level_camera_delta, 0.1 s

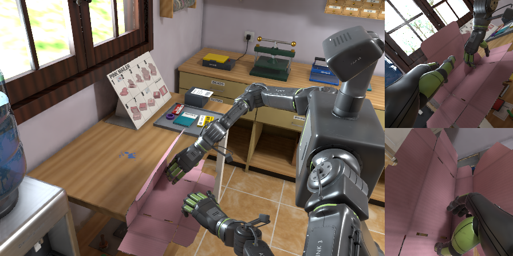R -8 779 933, -38 89 26, -60 -1 -80, 70, tips 16 5 124, 21 89 126, 4 89 125, -12 90 122, -27 91 109. L 55 719 667, -36 82 45, 51 57 -64, 0, tips 65 -95 80, 23 -80 105, 5 -84 111, -13 -79 106, -31 -69 91. Base. Camera 1644, 3 52 86, 100 -5 0

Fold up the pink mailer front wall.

R485503483502484503501t500500500m500500500r500500500l500502499 L500499500500500500501t500500500i501500501m500499500r500500500 B500500500
